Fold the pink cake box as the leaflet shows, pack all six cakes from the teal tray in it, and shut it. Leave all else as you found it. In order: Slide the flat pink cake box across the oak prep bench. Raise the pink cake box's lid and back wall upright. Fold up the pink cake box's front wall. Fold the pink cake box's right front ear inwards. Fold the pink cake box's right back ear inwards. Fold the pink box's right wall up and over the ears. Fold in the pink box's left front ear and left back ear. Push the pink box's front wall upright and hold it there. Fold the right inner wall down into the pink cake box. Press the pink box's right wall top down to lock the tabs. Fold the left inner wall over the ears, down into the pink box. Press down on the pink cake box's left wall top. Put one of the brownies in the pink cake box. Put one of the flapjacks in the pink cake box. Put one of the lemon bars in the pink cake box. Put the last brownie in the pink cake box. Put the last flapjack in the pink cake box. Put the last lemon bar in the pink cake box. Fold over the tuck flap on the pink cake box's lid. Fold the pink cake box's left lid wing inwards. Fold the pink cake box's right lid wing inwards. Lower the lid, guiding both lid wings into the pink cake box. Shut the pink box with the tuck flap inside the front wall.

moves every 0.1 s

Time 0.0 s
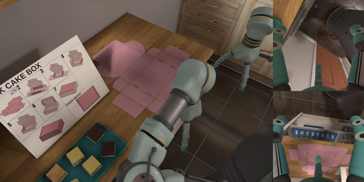C552 R602659401500600500415500447142t500418647i571541647m429541647e669618417 L539658340500600500585500553142t500582647i571459647m429459647e505623283

R501499499 L501499499
B503499503
B510495510
L501499501 B520490520
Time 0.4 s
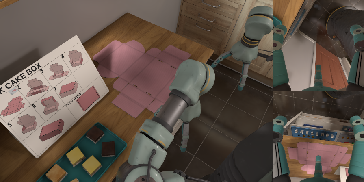C552 R600659403500600500416500446142t500418647i571541647m429541647e667618420 L538658340500600501584499555142t500582647i571459647m429459647e505623283

R501501504 B530485530
B539482539
B545479545
B550478549
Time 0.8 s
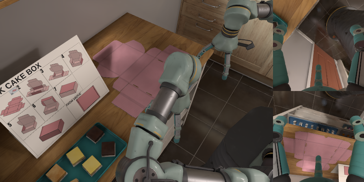C552 R585660417500600500423500436142t500418647i571541647m429541647e651618439 L530658348500600500576500564142t500582647i571459647m429459647e505623286

B552477551
B551477551
B548478549
B544480545
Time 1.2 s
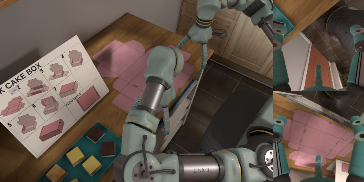C552 R566660429500600500432500426142t500418647i571541647m429541647e625618462 L521658353500600500567500574142t500582647i571459647m429459647e504623288

B538482538
B530486530
B520490520
B510495510
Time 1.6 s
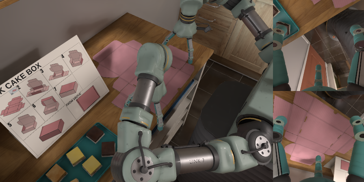C552 R551660437501600500440500420142t500418647i571541647m429541647e608618474 L514658356501600500560500580142t500582647i571459647m429459647e503623290

hold
hold
hold
hold
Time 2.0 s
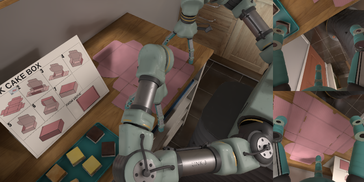C552 R551659435500600500440500420142t500418647i571541647m429541647e607618475 L514658355500600500559500580142t500582647i571459647m429459647e503623290

hold
hold
hold
hold
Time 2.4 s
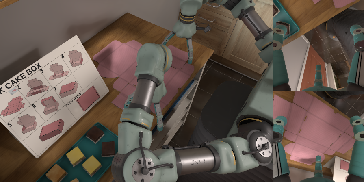C552 R551660436500600500440500420142t500418647i571541647m429541647e607618475 L514658355500600500560500580142t500582647i571459647m429459647e503623290

R502498500
R501493500e499495500 L501493500e499494502
R501485501e499486500 L501484501e499486502
R501474500e499477499 L501474501e500476502
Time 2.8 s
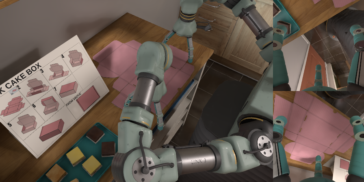C552 R551657436500600500440500420142t500418647i571541647m429541647e607616475 L514655355500600500559500580142t500582647i571459647m429459647e503621290

R502467500e499471498 L502467500e501471502
R502468499e499471498 L502468500e500471502
R502470500e499472499 L502470500e500472502
R501472500e499474500 L501472500e499473502
